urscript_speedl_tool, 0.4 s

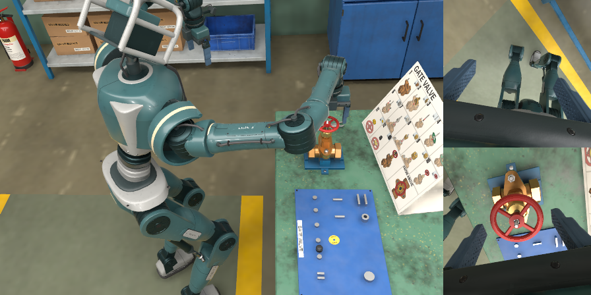R 249 1011 1056, 0 100 0, 100 0 -7, 92. L -165 909 1329, 0 100 0, 53 0 -85, 110. Base. Camera 1196, -7 72 69, 100 9 0

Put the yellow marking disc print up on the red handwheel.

speedl(in_tool([-0.063, -0.004, -0.031, 0.00, 0.00, -0.29]), a=5) # right
rq_move(147) # right
speedl(in_tool([0.000, 0.000, 0.000, 0.00, 0.00, 0.00]), a=5) # left
rq_move(0) # left
set_base([0.000, 0.000, 0.000])
